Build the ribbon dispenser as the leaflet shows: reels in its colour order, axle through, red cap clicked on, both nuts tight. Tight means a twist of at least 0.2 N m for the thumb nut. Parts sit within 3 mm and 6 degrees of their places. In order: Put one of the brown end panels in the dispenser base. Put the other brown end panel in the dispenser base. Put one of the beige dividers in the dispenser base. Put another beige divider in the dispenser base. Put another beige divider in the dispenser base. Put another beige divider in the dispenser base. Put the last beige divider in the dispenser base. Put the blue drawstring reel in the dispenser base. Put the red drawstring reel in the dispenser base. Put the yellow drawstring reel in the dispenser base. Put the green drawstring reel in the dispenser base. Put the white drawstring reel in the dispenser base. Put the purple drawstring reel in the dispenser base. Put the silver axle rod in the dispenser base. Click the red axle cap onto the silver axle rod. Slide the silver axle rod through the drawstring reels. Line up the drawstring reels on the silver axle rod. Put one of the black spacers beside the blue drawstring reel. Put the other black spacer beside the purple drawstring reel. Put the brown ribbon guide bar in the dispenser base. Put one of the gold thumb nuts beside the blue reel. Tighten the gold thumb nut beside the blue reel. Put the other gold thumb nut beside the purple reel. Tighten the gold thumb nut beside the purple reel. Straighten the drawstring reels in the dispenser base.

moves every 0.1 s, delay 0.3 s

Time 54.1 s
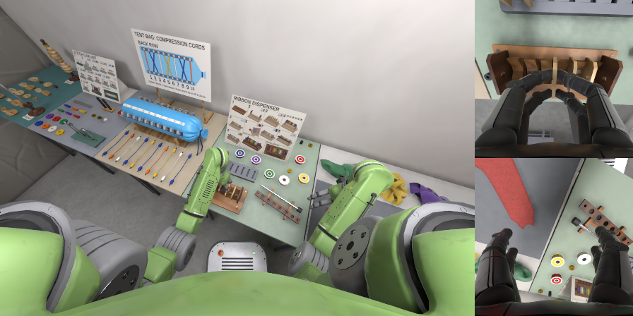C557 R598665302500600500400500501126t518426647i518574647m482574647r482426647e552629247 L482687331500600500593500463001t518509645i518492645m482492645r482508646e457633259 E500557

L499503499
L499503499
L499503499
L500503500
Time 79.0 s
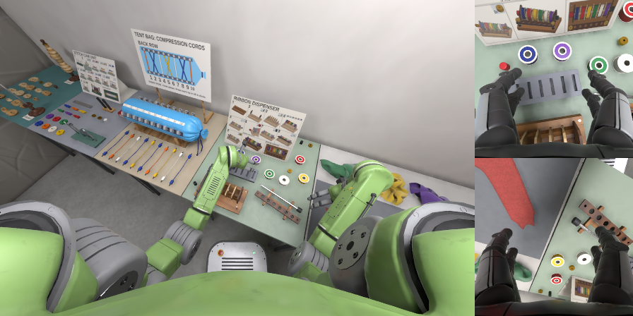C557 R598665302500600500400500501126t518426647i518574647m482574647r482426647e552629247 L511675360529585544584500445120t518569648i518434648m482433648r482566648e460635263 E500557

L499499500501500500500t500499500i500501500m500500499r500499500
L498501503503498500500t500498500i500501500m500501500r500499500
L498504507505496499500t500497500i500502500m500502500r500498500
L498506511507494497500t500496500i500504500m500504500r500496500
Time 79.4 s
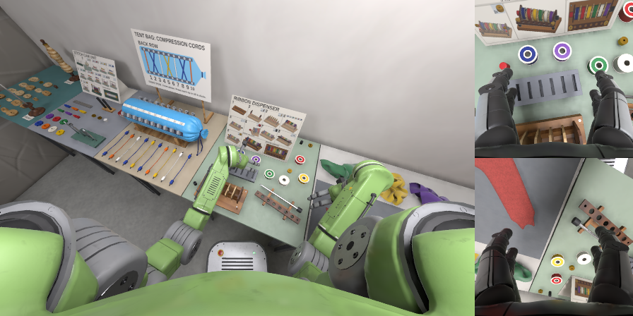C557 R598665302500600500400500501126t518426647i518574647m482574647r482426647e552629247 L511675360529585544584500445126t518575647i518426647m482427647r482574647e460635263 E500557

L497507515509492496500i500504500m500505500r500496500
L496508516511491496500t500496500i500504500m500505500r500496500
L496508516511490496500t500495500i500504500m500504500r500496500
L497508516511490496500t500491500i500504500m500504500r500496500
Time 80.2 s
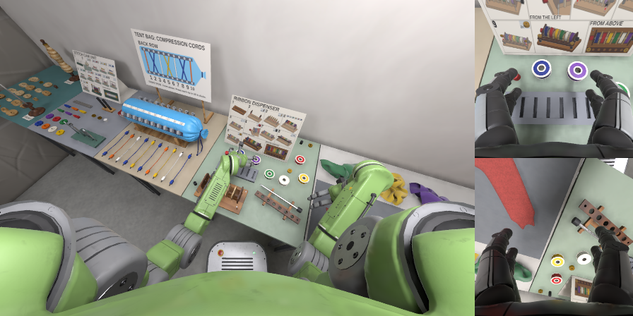C557 R598665302500600500400500501126t518426647i518574647m482574647r482426647e552629247 L509680371524571566593503463113t518564647i518435647m482436647r482565647e459638261 E500557

L497508517511491496500t500495500i500505500m500507500r500495500
L497508516511491497500t500494500m500506500
L497509514510492497500t500494500i500505500m500505500r500495500
L499512512507495498500t500499500i500505500m500506500r500495500
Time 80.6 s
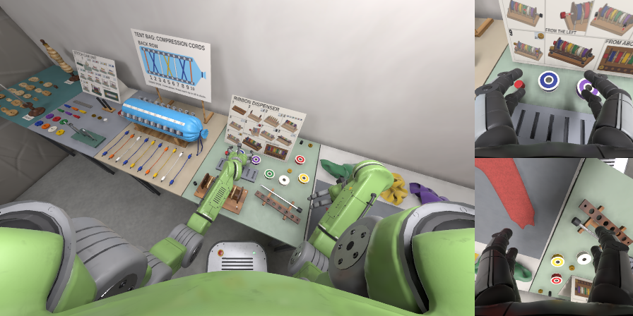C557 R598665302500600500400500501126t518426647i518574647m482574647r482426647e552629247 L507683380516557581598502479096t518554647i518443647m482443646r482557647e461640263 E500557

L500515510504497499500i500505500m500506500r500495500
L500516508t500501500i500505500r500495500
L500516506t500498500i500504500r500496500
L499512504t500497500
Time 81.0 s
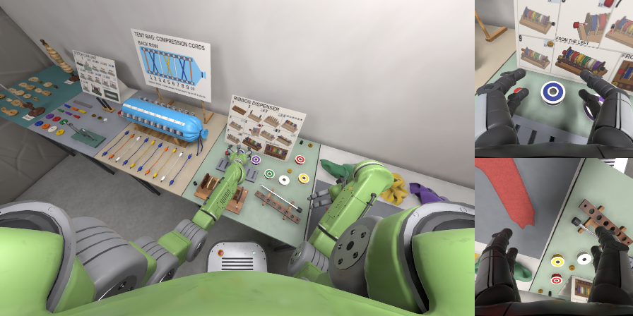C557 R598665302500600500400500501126t518426647i518574647m482574647r482426647e552629247 L507688387510546588599501488085t518549647i518449647m482450646r482551647e464641267 E500557

L499508503t500501500m500502500
L499504501t500497500i500508500m500508500r500492500
Lt500499500i500501500m500500501r500499500
Lt500496500i500504500m500503500r500496500
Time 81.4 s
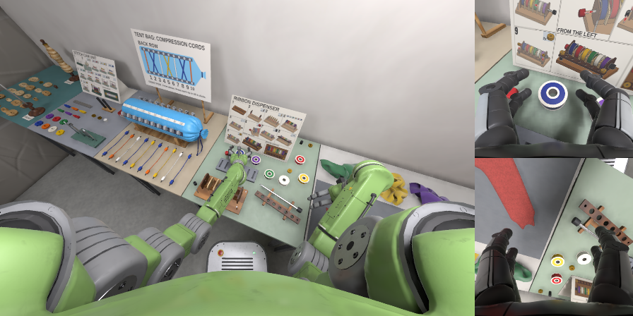C557 R598665302500600500400500501126t518426647i518574647m482574647r482426647e551629247 L507694390509545589599501489079t518548647i518453647m482453646r482547647e466640271 E500557

Lt500499500i500496500m500496500r500504500
Lt500498500i500498500m500499500r500502500
L499502499
L499505499t500498500i500501500m500501500r500499500e500504500
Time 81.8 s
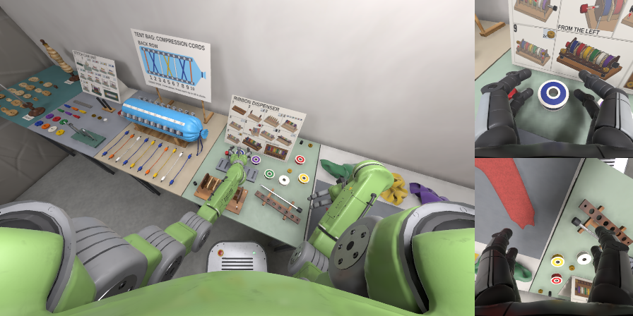C557 R598665302500600500400500501126t518426647i518574647m482574647r482426647e551629247 L507695390510545589599501489074t518546647i518456647m482456647r482544647e466640271 E500557

L499506498t500497500i500506500m500506500r500494500
L499505498t500498500i500502500m500502500r500498500
L499504498t500496500i500505500m500505500r500495500
L499505498t500500499i500499500m500499500r500501500
L499504498t500501500
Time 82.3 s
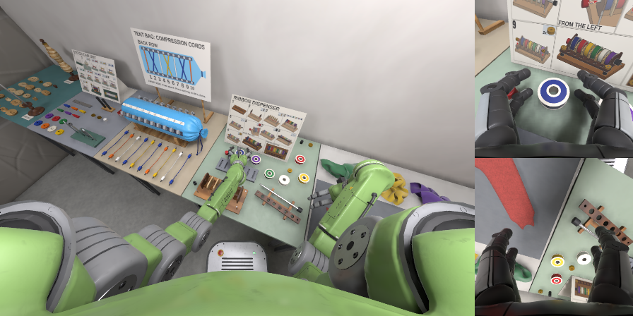C557 R598664302500600500400500501126t518426647i518574647m482574647r482426647e552628247 L507696390510545589599501489070t518543647i518458647m482458647r482542647e466640271 E500557

hold
hold
hold
L500498500t500497500i500503500m500503500r500497500
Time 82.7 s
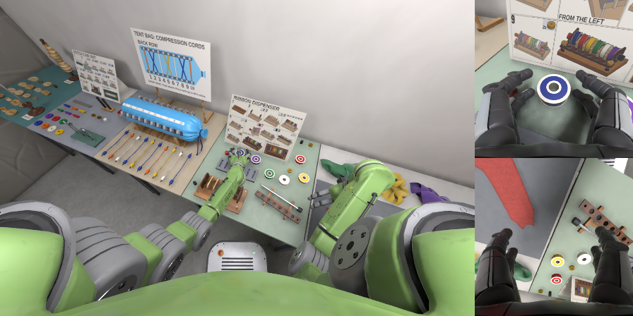C557 R598664302500600500400500501126t518426647i518574647m482574647r482426647e552629247 L507698389509545589599501489069t518543646i518458647m482458647r482542647e466640272 E500557

Lt500495500i500505500m500505500r500495500
L499499500t500495500
Lt500495500i500505500m500505500r500495500
Lt500495500i500505500m500505500r500495500
Lt500496499i500506499m500506499r500494499
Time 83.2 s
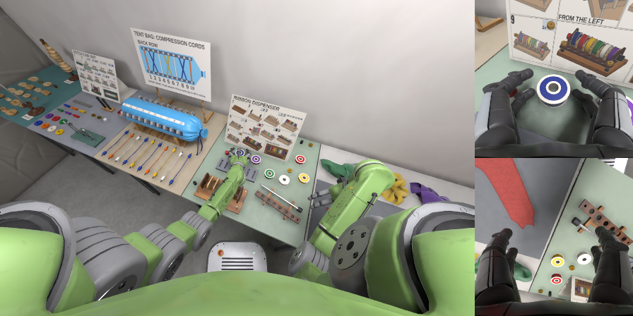C557 R598664302500600500400500501126t518426647i518574647m482574647r482426647e552629247 L507698390510545589599501489062t518539647i518461647m482461647r482539647e466640272 E500557

Lt500487497i500519496m500519496r500481496
Lt500481495i500527492m500528492r500472492
Lt500502501i500496501m500500501r500499500
Li500487503
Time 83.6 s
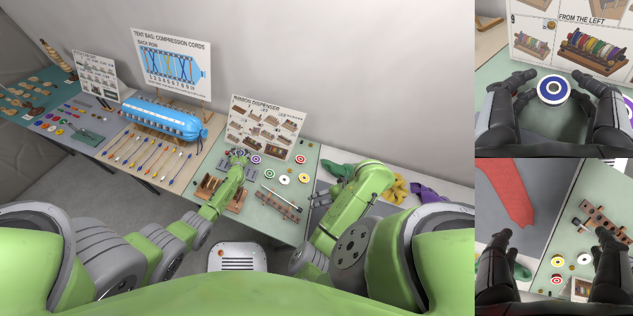C557 R598664302500600500400500501126t518426647i518574647m482574647r482426647e552629247 L507698390510545589599501489047t518532646i518470646m482466646r482534646e466640272 E500557

Lt500512503r500500501
hold
Lm500502499
L500496499
